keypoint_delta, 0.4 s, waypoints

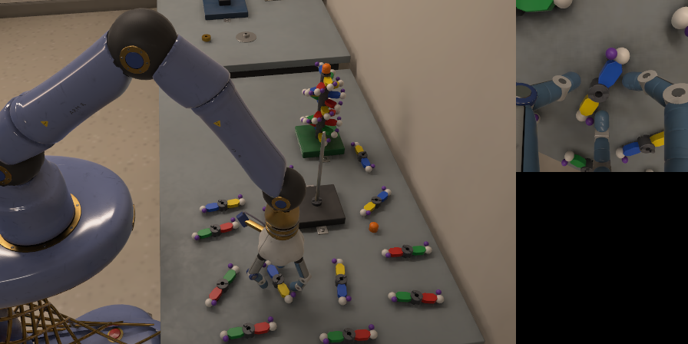R 40 872 609, 0 100 0, 91 0 41, 51, tips 0 -34 146, 29 17 146, -29 17 146. Base. Camera 1675, 0 69 72, 100 0 0

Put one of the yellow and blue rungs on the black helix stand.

R499505499497500498505500502t500500500i500500500m500500500 B500500500
